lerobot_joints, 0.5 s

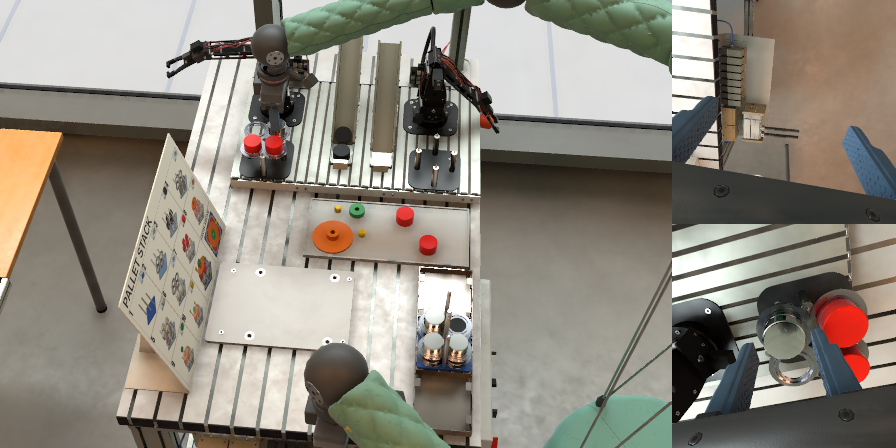R joints 84 34 -99 57 92 -76 18, 1010 -347 113, 0 0 -100, -11 99 0, 47. L joints 66 71 -62 110 84 -97 36, 698 482 276, 0 0 -100, 0 100 0, 110. Torso joints 783. Base. Camera 566 1105 1601, 13 -61 -78, -98 -20 0
{"right_j1.pos": 83.7, "right_j2.pos": 33.5, "right_j3.pos": -99.0, "right_j4.pos": 57.1, "right_j5.pos": 92.1, "right_j6.pos": -76.0, "right_j7.pos": 17.6, "right_grip.pos": 43, "left_j1.pos": 65.6, "left_j2.pos": 71.3, "left_j3.pos": -61.9, "left_j4.pos": 109.9, "left_j5.pos": 84.1, "left_j6.pos": -96.8, "left_j7.pos": 36.3, "left_grip.pos": 100, "t1.pos": 783.1, "forward.pos": 0.0, "left.pos": 0.0, "turn_left.pos": 0.0}

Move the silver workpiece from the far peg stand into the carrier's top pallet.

{"right_j1.pos": 82.5, "right_j2.pos": 32.6, "right_j3.pos": -99.2, "right_j4.pos": 55.3, "right_j5.pos": 92.1, "right_j6.pos": -74.9, "right_j7.pos": 16.8, "right_grip.pos": 43, "left_j1.pos": 65.6, "left_j2.pos": 71.3, "left_j3.pos": -61.9, "left_j4.pos": 109.8, "left_j5.pos": 84.1, "left_j6.pos": -96.9, "left_j7.pos": 36.3, "left_grip.pos": 100, "t1.pos": 782.4, "forward.pos": 0.0, "left.pos": 0.0, "turn_left.pos": 0.0}
